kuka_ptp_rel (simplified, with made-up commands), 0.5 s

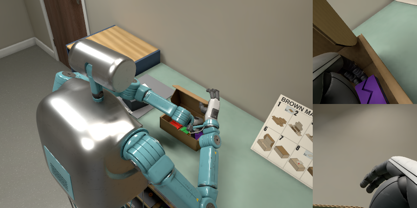R joints 20 39 -26 116 0 0 77, 517 -111 276, 52 82 -24, 56 -11 82, 50, tips 15 14 124, 21 79 125, 4 80 125. L joints 69 -5 -93 71 28 -74 96, 515 -99 19, 2 -12 -99, -99 -13 0, 56, tips 15 -11 124, 21 -81 125, 4 -83 125. Torso joints 347. Base. Camera -326 -693 1146, 51 54 -67, 73 -69 0

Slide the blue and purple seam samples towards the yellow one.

R: GRIP(48.8)
L: PTP_REL {A1 -0.15, A2 3.33, A3 0.20, A4 4.23, A5 -0.43, A6 -0.86, A7 0.34}
L: GRIP(40.9)
